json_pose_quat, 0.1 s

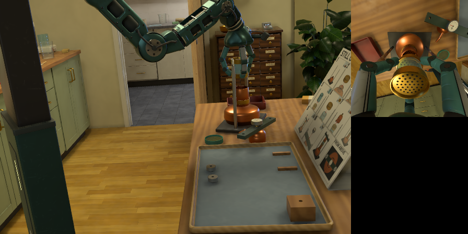R 582 -100 192, 0 0 -100, -99 -11 0, 53, tips 0 -35 152, 31 18 152, -29 17 152. Base. Camera -284 -1184 484, 46 83 -30, 86 -50 -9
{"arm": {"position": [0.582, -0.100, 0.192], "rotation": [0.001, 0.744, -0.668, -0.002], "gripper": 0.053, "thumb": [0.000, -0.035, 0.152], "index": [0.031, 0.018, 0.152], "middle": [-0.029, 0.017, 0.152]}, "base": [0.000, 0.000, 0.000]}

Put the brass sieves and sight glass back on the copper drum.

{"arm": {"position": [0.582, -0.100, 0.170], "rotation": [-0.001, 0.744, -0.668, 0.000], "gripper": 0.038, "thumb": [0.000, -0.016, 0.145], "index": [0.004, 0.007, 0.141], "middle": [-0.004, 0.006, 0.141]}}
